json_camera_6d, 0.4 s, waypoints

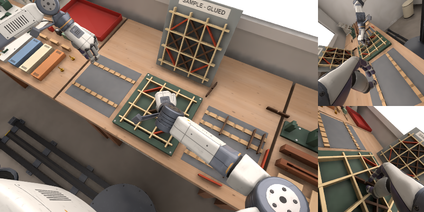R 11 8 790, 3 34 94, -12 -93 34, 3, tips 14 34 124, 16 60 126, 6 43 70, -9 40 63, -21 38 56. L -284 -197 789, 6 45 89, -86 -43 27, 17, tips 15 -31 124, 24 -62 125, 6 -62 125, -10 -40 66, -21 -39 59. Camera 740, -5 -45 -89
{"right": {"position": [0.011, 0.008, 0.790], "rotation": [-0.993, 0.120, -0.009, -0.116, -0.934, 0.337], "gripper": 0.003, "thumb": [0.014, 0.034, 0.124], "index": [0.016, 0.060, 0.126], "middle": [0.006, 0.043, 0.070], "ring": [-0.009, 0.040, 0.063], "little": [-0.021, 0.038, 0.056]}, "left": {"position": [-0.284, -0.197, 0.789], "rotation": [-0.504, 0.784, -0.363, -0.862, -0.429, 0.270], "gripper": 0.017, "thumb": [0.015, -0.031, 0.124], "index": [0.024, -0.062, 0.125], "middle": [0.006, -0.062, 0.125], "ring": [-0.010, -0.040, 0.066], "little": [-0.021, -0.039, 0.059]}}

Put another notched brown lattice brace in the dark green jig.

{"right": {"position": [0.011, 0.006, 0.788], "rotation": [-0.993, 0.120, -0.009, -0.116, -0.934, 0.338], "gripper": 0.004, "thumb": [0.015, 0.033, 0.124], "index": [0.015, 0.061, 0.126], "middle": [0.006, 0.043, 0.074], "ring": [-0.010, 0.040, 0.066], "little": [-0.021, 0.039, 0.060]}, "left": {"position": [-0.284, -0.197, 0.789], "rotation": [-0.504, 0.784, -0.363, -0.862, -0.429, 0.270], "gripper": 0.016, "thumb": [0.015, -0.031, 0.124], "index": [0.024, -0.063, 0.125], "middle": [0.006, -0.062, 0.125], "ring": [-0.010, -0.040, 0.066], "little": [-0.021, -0.039, 0.059]}}
